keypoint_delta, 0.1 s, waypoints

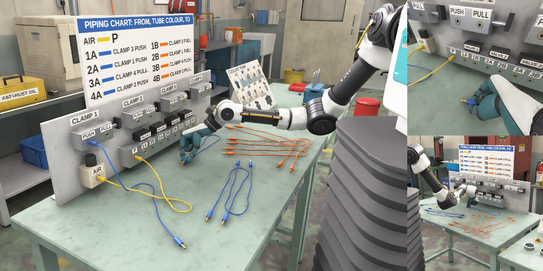R -59 504 1009, -22 87 -45, -90 0 44, 1, tips 15 34 125, 16 57 126, 6 44 74, -10 40 65, -21 39 59. Base. Camera 528, 0 38 92, 100 -1 0

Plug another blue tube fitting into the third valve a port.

R501500501494500502502500498t501514495i502487495m500500497r500500497l501500497 B500500500
